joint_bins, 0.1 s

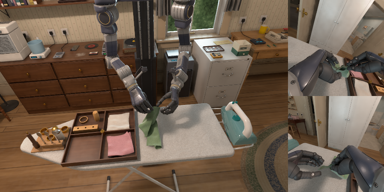R joints -73 -3 56 102 17 -46 22, 475 -20 1020, 15 53 -84, 99 0 17, 0, tips 15 35 125, 21 48 125, 3 49 127, -13 47 121, -28 49 109. L joints -45 -18 25 96 56 -14 23, 453 35 1004, 31 -85 -42, -94 -34 0, 30, tips 14 -25 124, 21 -69 126, 4 -69 125, -13 -69 122, -27 -72 109. Torso joints 772. Base. Camera 1123 -77 1649, -77 3 -64, 8 100 -5

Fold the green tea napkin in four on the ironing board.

128 128 128 128 128 128 128 0 128 128 128 128 128 128 128 128 128 128 128 128 128 128 128 128 130 127 126 127 129 129 80 128 128 128 128 128 128 128 128 128 128 128 128 128 128 128 128 128 128 128
